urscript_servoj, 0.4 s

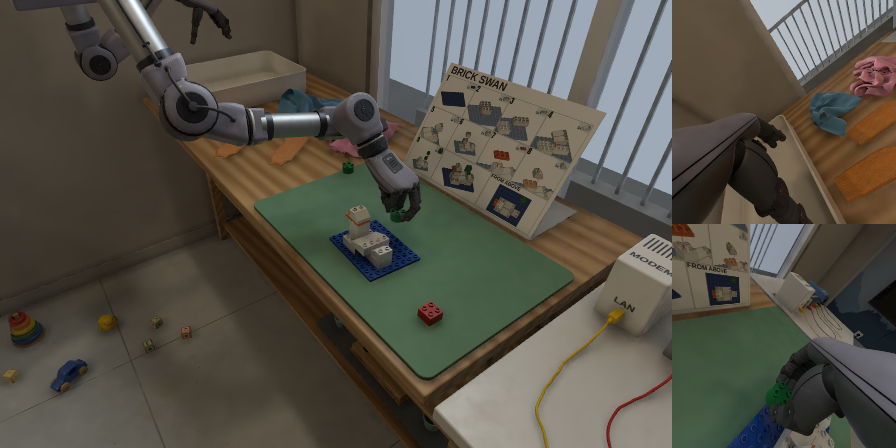R joints 7 30 72 -5 -68 74, 440 -606 81, 0 0 -100, 28 -96 0, 24, tips 15 27 124, 22 67 125, 5 66 125, -12 42 56, -28 39 51. L joints -1 3 135 3 -97 3, 415 279 262, 0 0 -100, -100 0 0, 96, tips 15 12 123, 26 -105 124, 5 -106 125, -16 -106 122, -40 -102 103. Torso joints 545. Base. Camera -115 -1176 631, 46 66 -60, 82 -57 -1
servoj([0.1141, 0.5276, 1.2535, -0.0949, -1.1782, 1.2991]) # right
rq_move(191) # right
set_thumb([0.015, 0.027, 0.124]) # right
set_index([0.022, 0.067, 0.125]) # right
set_middle([0.005, 0.066, 0.125]) # right
set_ring([-0.012, 0.042, 0.056]) # right
set_little([-0.028, 0.039, 0.051]) # right
servoj([-0.0171, 0.0598, 2.3552, 0.0466, -1.6908, 0.0459]) # left
rq_move(0) # left
set_thumb([0.015, 0.012, 0.123]) # left
set_index([0.026, -0.105, 0.124]) # left
set_middle([0.005, -0.106, 0.125]) # left
set_ring([-0.016, -0.106, 0.122]) # left
set_little([-0.040, -0.102, 0.103]) # left
set_torso([0.545])
set_base([0.000, 0.000, 0.0000])

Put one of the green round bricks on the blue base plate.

servoj([0.1550, 0.5800, 1.0534, -0.0549, -1.0433, 1.3213]) # right
rq_move(229) # right
set_thumb([0.017, 0.048, 0.117]) # right
set_index([0.021, 0.057, 0.122]) # right
set_middle([0.005, 0.056, 0.121]) # right
set_little([-0.027, 0.039, 0.052]) # right
servoj([-0.0164, 0.0613, 2.3549, 0.0471, -1.6916, 0.0463]) # left
set_base([0.000, 0.000, 0.0001])
